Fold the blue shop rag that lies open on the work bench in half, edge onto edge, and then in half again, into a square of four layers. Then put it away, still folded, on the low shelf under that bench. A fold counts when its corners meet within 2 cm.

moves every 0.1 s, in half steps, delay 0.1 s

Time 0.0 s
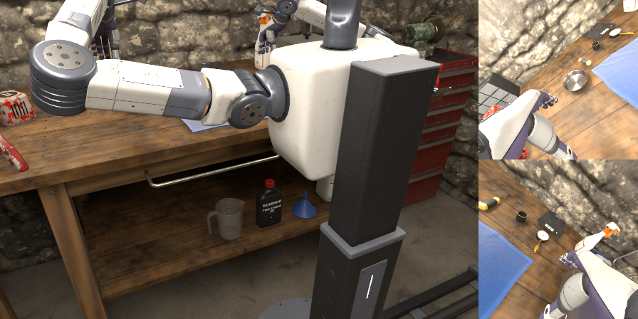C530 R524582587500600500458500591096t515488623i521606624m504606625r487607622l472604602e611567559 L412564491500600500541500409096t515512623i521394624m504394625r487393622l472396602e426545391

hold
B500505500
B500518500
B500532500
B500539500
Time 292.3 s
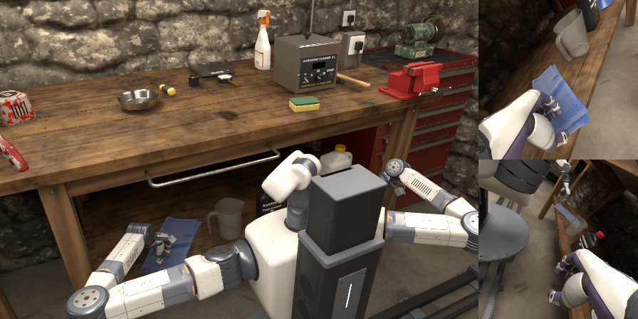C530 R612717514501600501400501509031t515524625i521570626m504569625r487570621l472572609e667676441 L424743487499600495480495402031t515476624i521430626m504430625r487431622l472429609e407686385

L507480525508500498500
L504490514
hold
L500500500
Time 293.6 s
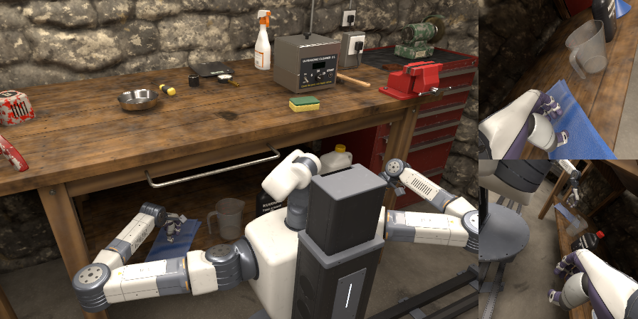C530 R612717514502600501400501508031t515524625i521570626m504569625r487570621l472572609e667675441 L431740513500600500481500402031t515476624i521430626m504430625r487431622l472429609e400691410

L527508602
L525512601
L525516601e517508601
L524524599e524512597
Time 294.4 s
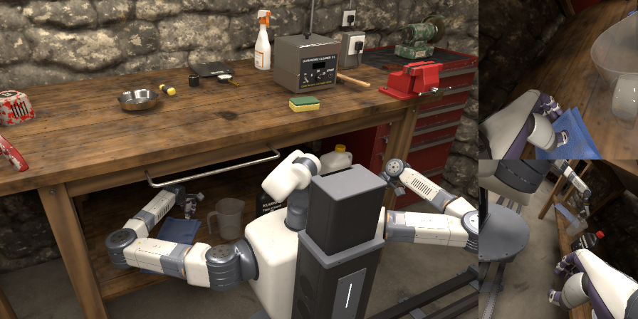C530 R612717514501600501400501508031t515524625i521570626m504569625r487570621l472572609e667676441 L441747554500600500481500402031t515476624i521430626m504430625r487431622l472429609e407698453

L506516538
L503508518
L502504506
hold
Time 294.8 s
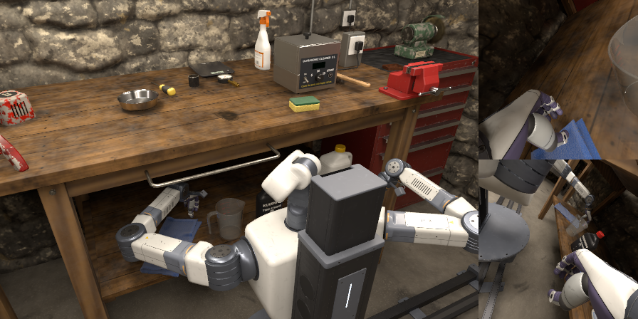C530 R612717514501600501400501508031t515524625i521570626m504569625r487570621l472572609e667676441 L442751562500600500481500402031t515476624i521430626m504430625r487431622l472429609e411700460

L500500500
L498502499500498500500
L491514498502492499500
L483530498502484499500
L481538497500482500500
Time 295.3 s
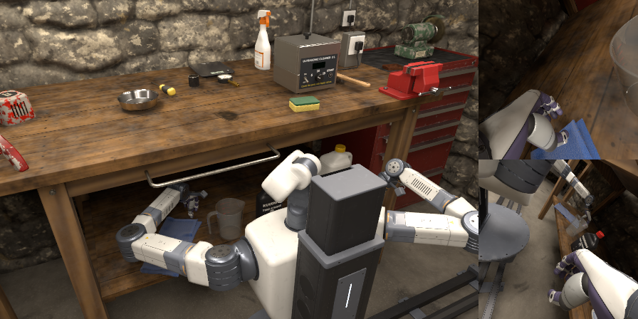C530 R612717514501600501400501508031t515524625i521570626m504569625r487570621l472572609e667676441 L442752562500600501484501401031t515476624i521430626m504430625r487431622l472429609e410701460

L483536498500484500500
L491530498
L498522499
L500514500
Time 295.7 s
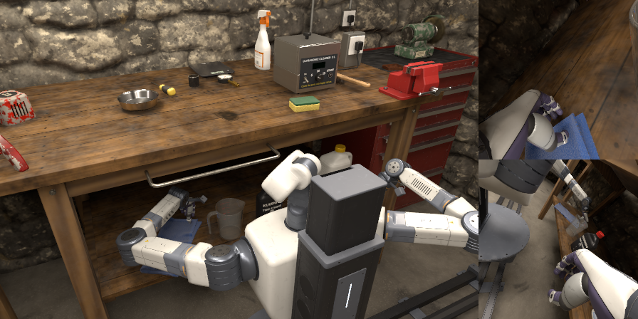C530 R612717514501600501400501509031t515524625i521570626m504569625r487570621l472572609e667676441 L438759562500600501494501400031t515476624i521430626m504430625r487431622l472429609e411704459

L500508500498500501500
L500504500
hold
hold
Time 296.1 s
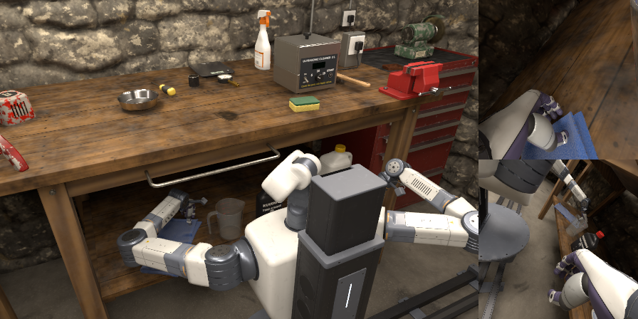C530 R612717514501600501400501509031t515524625i521570626m504569625r487570621l472572609e667676441 L438761562500600500494500400030t515476624i521430626m504430625r487431622l472429609e411705459

L500502500t500499500i500501500m500501500
L500504500498500501500r500504500l500504500
Lt500495499i500504499m500502499r500506500l500506500
L499502496t500496500i500505500m500505500r500504500l500504500
L500502494502500499500t500496500r500502500l500502500
L500502494i500504500m500504500r500503500l500503500
